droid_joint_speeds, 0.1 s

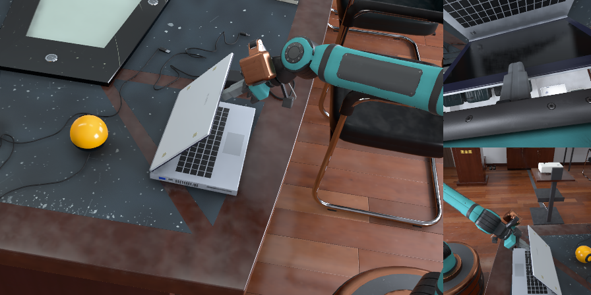R joints -11 -5 112 40 36 -56, 705 213 194, 55 50 -67, -67 74 0, 0. Camera -35 870 1065, 51 -45 -73, -60 -80 8

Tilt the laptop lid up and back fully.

[-0.17, 0.24, -0.43, -0.29, 0.05, 0.42, 1.00]
